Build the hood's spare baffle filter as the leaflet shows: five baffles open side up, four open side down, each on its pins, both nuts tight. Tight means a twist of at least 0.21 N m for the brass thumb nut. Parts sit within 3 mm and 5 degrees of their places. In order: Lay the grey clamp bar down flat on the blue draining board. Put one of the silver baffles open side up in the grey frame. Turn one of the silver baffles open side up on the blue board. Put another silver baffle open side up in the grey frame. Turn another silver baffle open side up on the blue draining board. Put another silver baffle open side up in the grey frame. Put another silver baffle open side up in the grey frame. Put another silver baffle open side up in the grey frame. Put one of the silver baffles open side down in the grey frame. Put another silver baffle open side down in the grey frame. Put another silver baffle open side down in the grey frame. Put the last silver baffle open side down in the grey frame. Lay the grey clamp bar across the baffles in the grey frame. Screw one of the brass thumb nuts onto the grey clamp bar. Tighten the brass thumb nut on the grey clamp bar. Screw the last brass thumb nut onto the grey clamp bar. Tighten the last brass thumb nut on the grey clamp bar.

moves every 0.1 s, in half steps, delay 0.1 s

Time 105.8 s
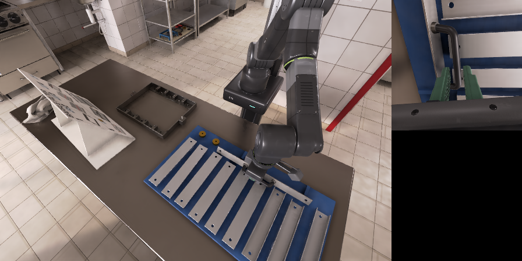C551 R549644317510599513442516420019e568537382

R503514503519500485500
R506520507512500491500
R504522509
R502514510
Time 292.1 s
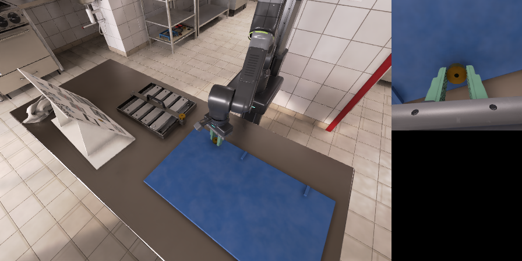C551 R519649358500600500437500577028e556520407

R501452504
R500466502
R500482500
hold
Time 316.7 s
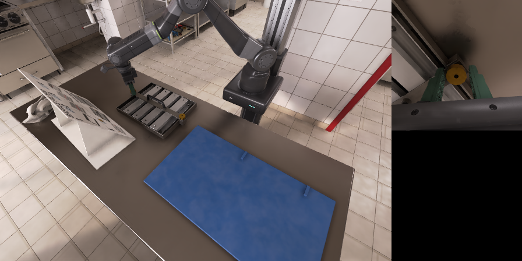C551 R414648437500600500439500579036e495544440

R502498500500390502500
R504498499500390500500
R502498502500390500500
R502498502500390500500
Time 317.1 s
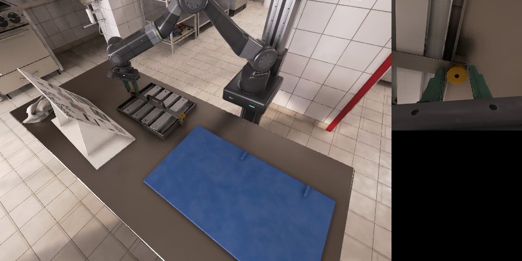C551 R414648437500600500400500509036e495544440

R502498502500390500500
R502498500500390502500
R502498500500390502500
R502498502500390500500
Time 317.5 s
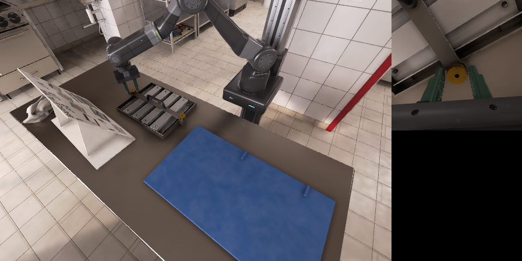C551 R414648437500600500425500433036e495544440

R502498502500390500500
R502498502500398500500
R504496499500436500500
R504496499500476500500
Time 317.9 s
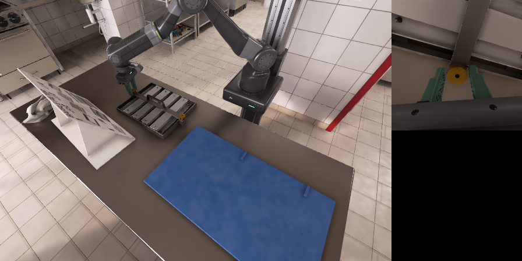C551 R414648437500600500492500400036e495544440

hold
R502498502500500500464
hold
hold
hold
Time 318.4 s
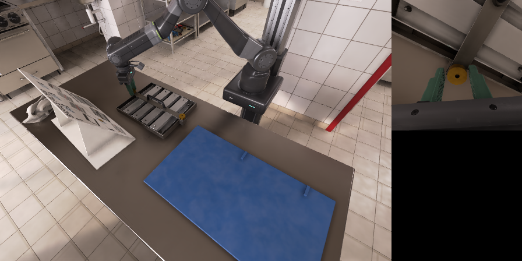C551 R414648437501600500496500400036e495544440

hold
hold
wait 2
R502498500500546502500
R502498500500592502500
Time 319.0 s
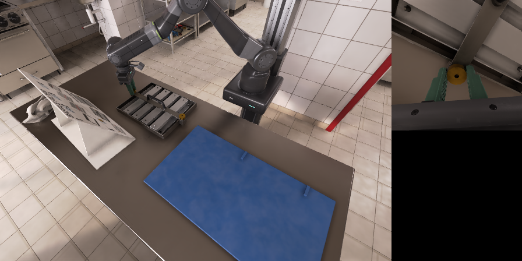C551 R414648437500600500493500400028e495544440

R502498500500608500500
R502498500500610500500
R502498500500610500500
R502498502500610500500
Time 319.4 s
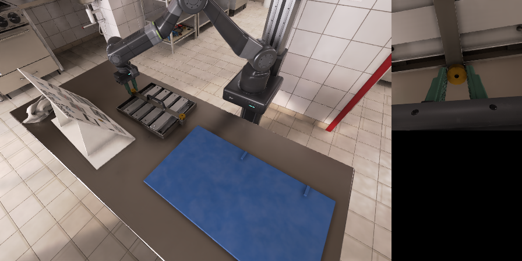C551 R414648437500600500423500436028e495544440

R502498502500610500500
R502498502500610500500
R502496502500610500500
R502496502500610500500
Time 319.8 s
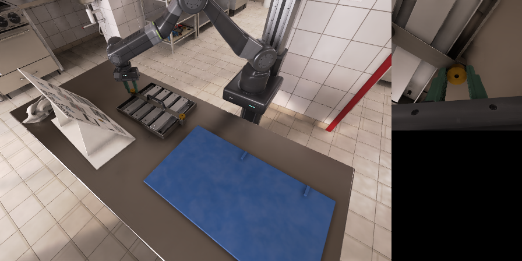C551 R414648437500600500401500513028e495544440

R502496502500610500500
R502496502500610500500
R502498502500612500500
R502498500500612500500
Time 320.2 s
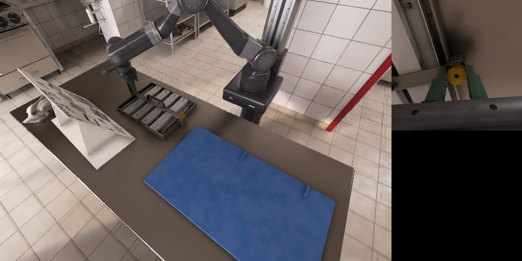C551 R414648437500600500442500581028e495544440

R502498500500610500500
R502498500500610500500
R502498500500610500500
R502498500500610500500
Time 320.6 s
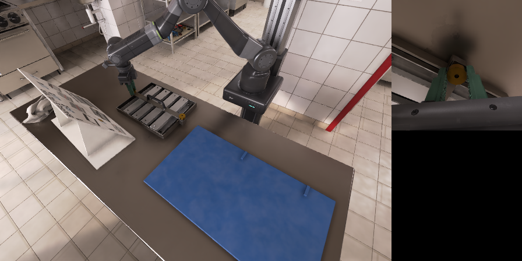C551 R414648437500600500521500598028e495544440

R502496500500610500500
R502496500500610500500
R502496500500610500500
R502496500500610500500
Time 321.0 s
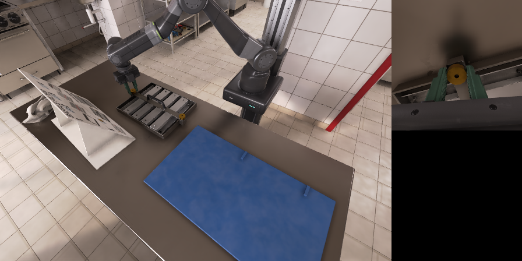C551 R414648437500600500586500551028e495544440

R502496500500610500500
R502496500500610500500
R502496500500610500500
R502496500500610500500
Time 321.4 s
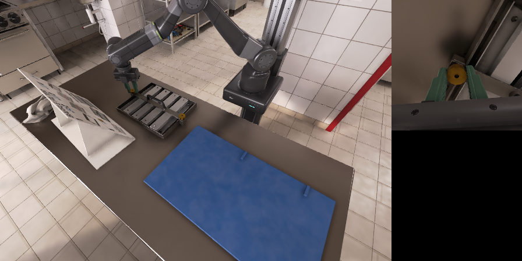C551 R414648437500600500596500472028e495544440

R502496500500610500500
R504496499500602500514
R504496499500564500508
R502496500500524500500
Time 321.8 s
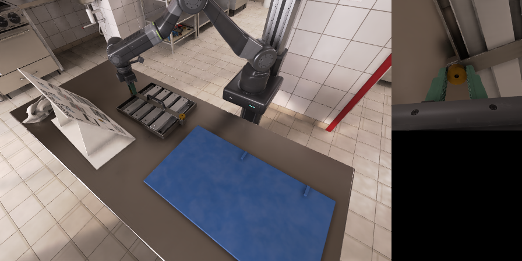C551 R414648437500600500551500414028e495544440

hold
hold
hold
hold
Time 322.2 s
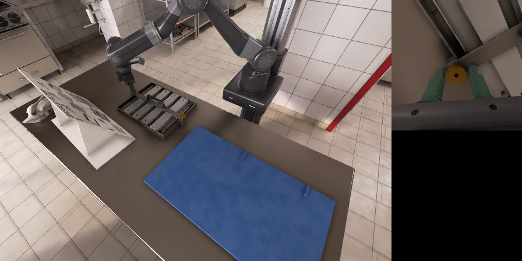C551 R414648437500600500547500412036e495544440

hold
R504498501500456500500
R504498501500412500500
R502498500498396500500
R500498500498396500500
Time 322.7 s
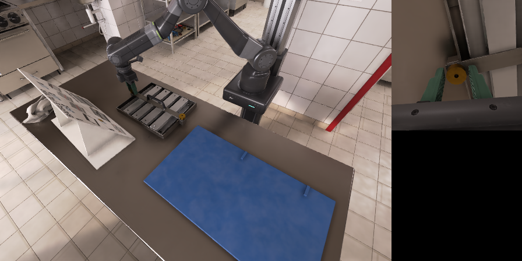C551 R414648437500600500584500446036e495544440

R502498502500396500500
R504498501500396500500
R504498501500394500500
R502498502500394500500
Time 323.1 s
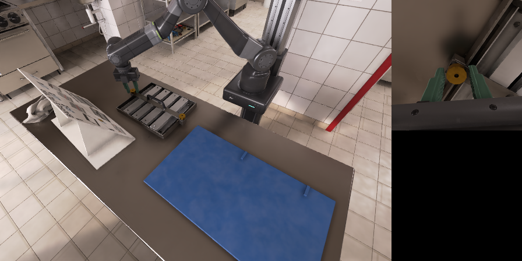C551 R414648437501600500598499521036e495544440

R502498500500396500500
R502498500500396500500
R502498500500394500500
R502498502498394500500
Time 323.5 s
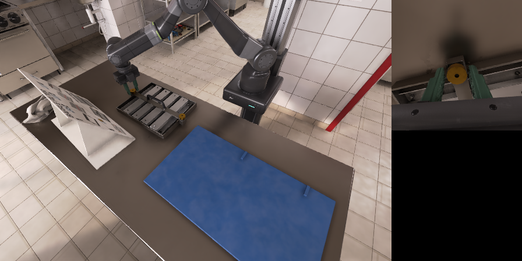C551 R414648437500600501554499584036e495544440

R502498502498396500500
R502496502500396500500
R504496499500394502500
R504498499500394502500
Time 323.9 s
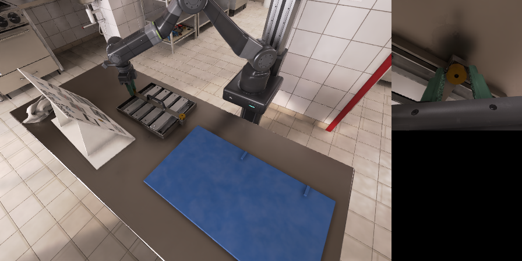C551 R414648437500600500479500598036e495544440

R504498499500396500500
R502498500500396500500
R502498502500394500500
R502498502500394500500
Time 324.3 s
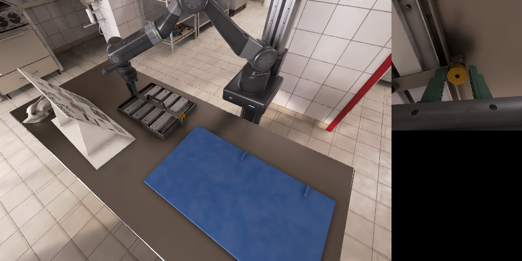C551 R414648437500600500416500554036e495544440

R502498502500396500500
R502498502500396502500
R502498502500396502500
R504498499500402500500
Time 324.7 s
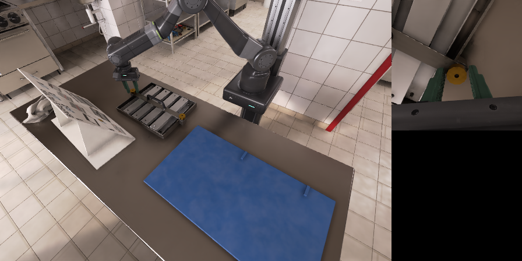C551 R414648437500600500402500479036e495544440

R504498499500438500500
R502498500500478500500
hold
R502498502500500500464
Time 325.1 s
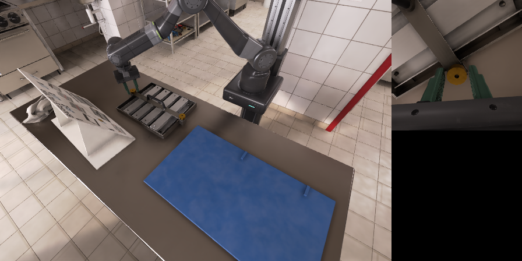C551 R414648437500600500412500453036e495544440

hold
hold
hold
hold
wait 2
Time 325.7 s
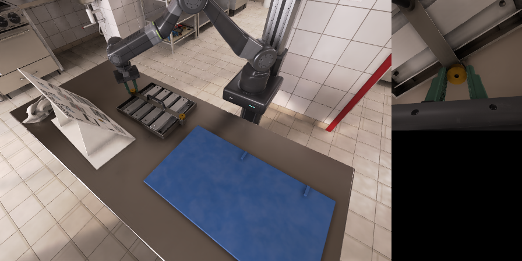C551 R414648437500600500412500453028e495544440

hold
R502498500500544500500
R502498500500590500500
R502498500500606500500
R502498500500606500500
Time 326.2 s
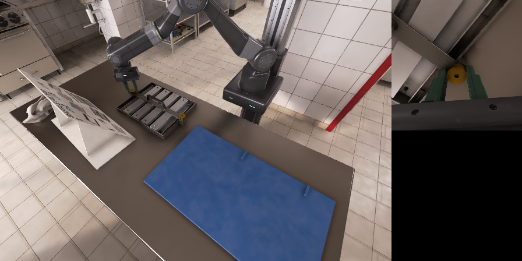C551 R414648437500600500400500503028e495544440

R502498500500608500500
R504496499500608500500
R504496499500608500500
R504496499500608500500
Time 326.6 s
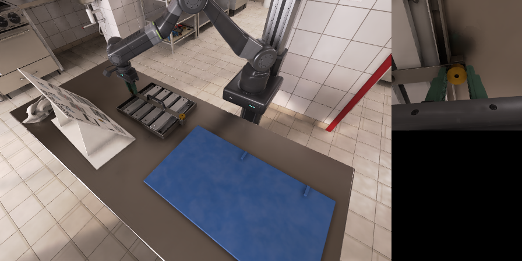C551 R414648437500600500433500574028e495544440

R502496500500608500500
R502496500500608500500
R502496500500608500500
R502496500500608500500
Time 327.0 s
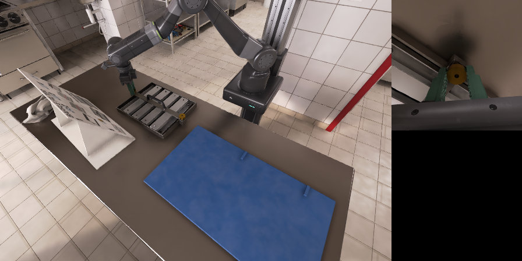C551 R414648437500600500507500600028e495544440

R502496500500608500500
R502496500500608500500
R502496500500608500500
R502496498500608500500
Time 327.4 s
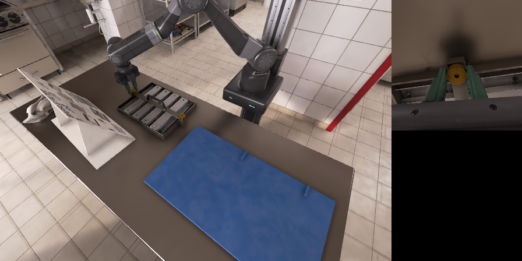C551 R414648437500600500577500564028e495544440

R503496497500608500500
R504496499500608500500
R504496499500610500500
R502496502498604500500
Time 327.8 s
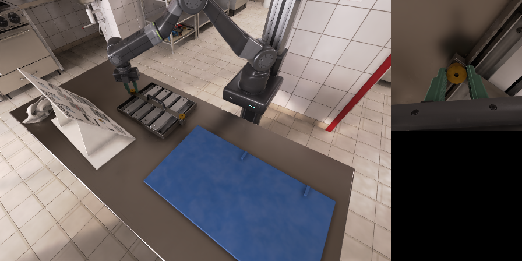C551 R414648437500600500600500490029e495544440

R502496502500566500500
R504496501500526500500
hold
hold
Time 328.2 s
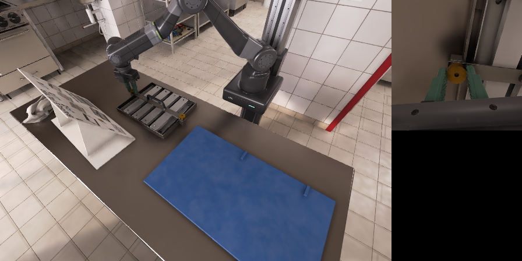C551 R414648437500600500593500462029e495544440

R504498501500506500500
R504498501500510500500
hold
hold
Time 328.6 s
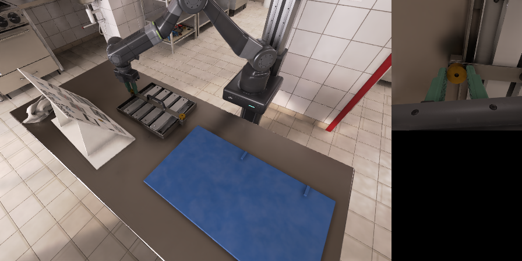C551 R414648437500600500591500459029e495544440

R504498501500502500515
hold
hold
hold
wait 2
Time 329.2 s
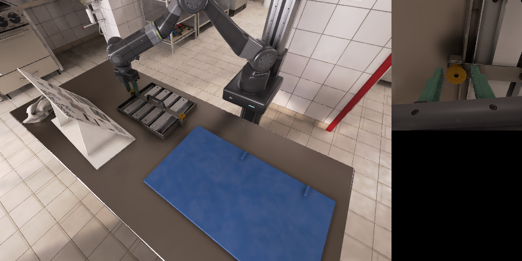C551 R414648437500600500591500458044e495544440

R502494500
R502474498
R502450500
R506422507
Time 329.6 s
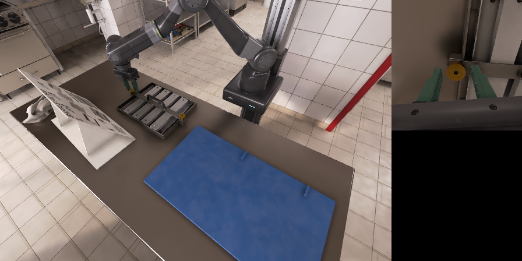C551 R414643437500600500591500458044e497542440

R515408521
R532410544
R548426567
R556440576
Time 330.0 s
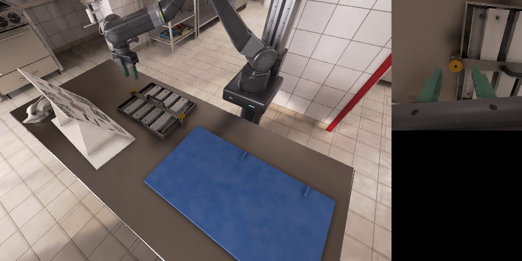C551 R420625446500600500591500458044e506531446

R555452574
R545466562
R530476544
R517488523
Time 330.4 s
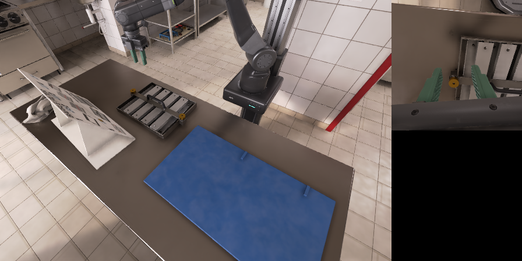C551 R429617459500600500591500458044e515524453

R508496507
hold
hold
hold
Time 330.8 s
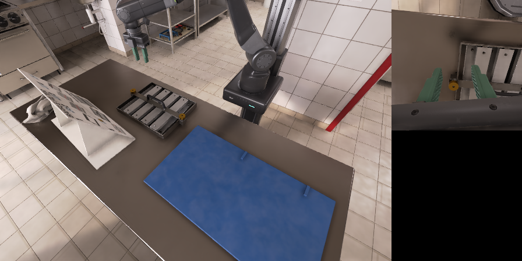C551 R430617460500600500591500458044e515523453

hold
hold
hold
hold
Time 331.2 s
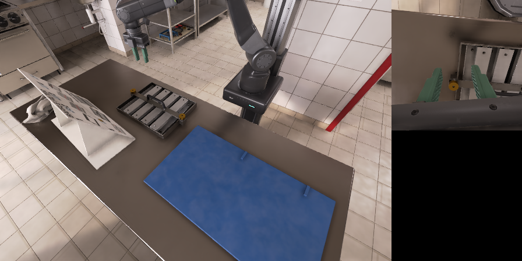C551 R430617460500600500591500458044e515523453

hold
hold
